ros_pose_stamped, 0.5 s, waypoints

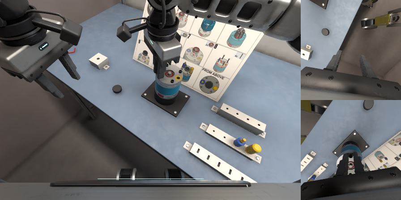R 402 -26 144, 1 0 -100, 92 40 0, 15. L 313 199 195, 0 0 -100, -93 36 0, 50. Base. Head 0 57. Camera 110 0 440, 54 0 -84, 0 -100 0
right_pose: {position: {x: 0.4016, y: -0.0256, z: 0.1442}, orientation: {x: 0.550, y: 0.835, z: 0.001, w: 0.003}}
right_gripper: {position: 0.0154}
left_pose: {position: {x: 0.3132, y: 0.1990, z: 0.1947}, orientation: {x: 0.565, y: -0.825, z: 0.000, w: 0.001}}
left_gripper: {position: 0.0501}
base: {forward: 0.0000, left: 0.0000, turn_left: 0.000}
head: {pan: 0.000, tilt: 1.000}

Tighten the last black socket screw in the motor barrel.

right_pose: {position: {x: 0.4012, y: -0.0250, z: 0.1442}, orientation: {x: 0.550, y: 0.835, z: 0.001, w: 0.003}}
right_gripper: {position: 0.0056}
left_pose: {position: {x: 0.3133, y: 0.1987, z: 0.1948}, orientation: {x: 0.565, y: -0.825, z: 0.000, w: 0.001}}
base: {forward: 0.0001, left: 0.0000, turn_left: 0.000}
head: {pan: 0.000, tilt: 0.998}
